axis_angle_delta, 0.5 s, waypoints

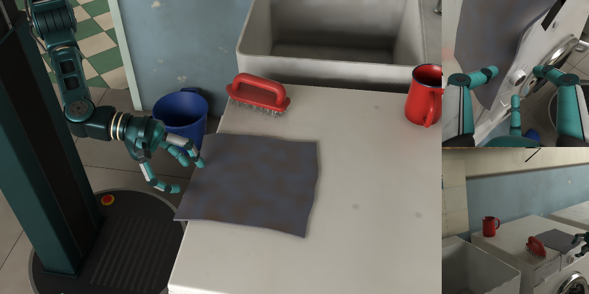R 376 -141 -5, 67 0 -74, -74 0 -67, 70, tips 0 -43 152, 38 22 153, -37 22 153. Camera 672 -850 807, -20 68 -70, 97 22 -7

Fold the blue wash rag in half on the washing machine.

position: 1.8 -0.5 0.4; rotation: -0.06 0.16 -0.99 0.5; gripper: 7.0; thumb: 0.0 0.0 0.0; index: 0.0 0.0 0.0; middle: 0.0 0.0 0.0
